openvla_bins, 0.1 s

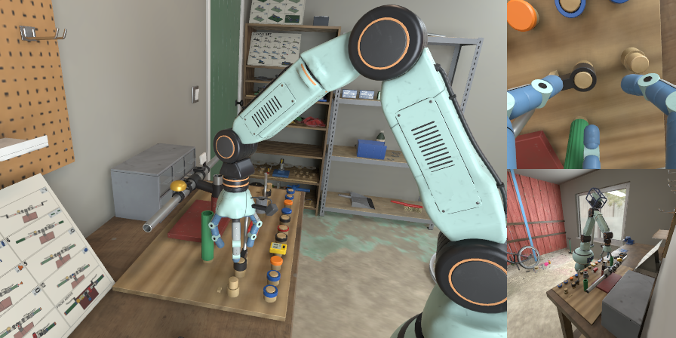R -43 186 772, -2 96 29, -82 15 -55, 64, tips 0 -40 147, 35 20 147, -34 20 146. Base. Camera 1410, 5 -94 -34

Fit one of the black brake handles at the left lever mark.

128 131 129 127 128 128 116 128 128 128 128 128 128 128 128 128 128 128 128
